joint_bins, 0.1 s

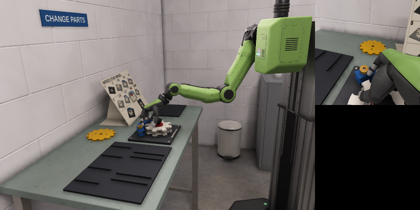R joints 27 -8 79 -60 35, 668 -54 68, 21 46 -86, 91 -40 0, 26, tips 15 19 124, 13 77 126, 7 44 74, -10 40 66. Torso joints 785. Base. Camera 716 1097 512, -8 -95 -29, -99 10 -5

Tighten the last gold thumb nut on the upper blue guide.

129 127 125 130 130 66 128 128 128 128 128 128 128 128 128 128 128 128 128 128 128 128
